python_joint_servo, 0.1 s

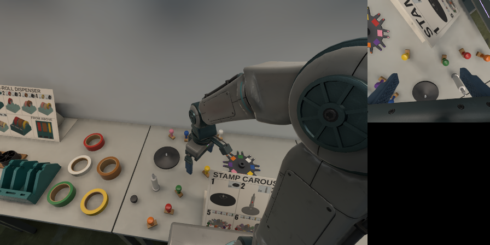R joints -5 6 21 133 -3 42 -27, 361 143 266, 0 -1 -100, -83 56 0, 110. Torso joints 580. Base. Camera 4 160 813, 70 8 -71, 12 -99 0
arm.servo_j([-0.092, 0.100, 0.372, 2.319, -0.061, 0.736, -0.468])
arm.gripper.move(0.110)
torso.move(0.580)
base.move(0.000, 0.000, 0.000)

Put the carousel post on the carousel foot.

arm.servo_j([-0.173, 0.209, 0.435, 2.281, -0.135, 0.677, -0.540])
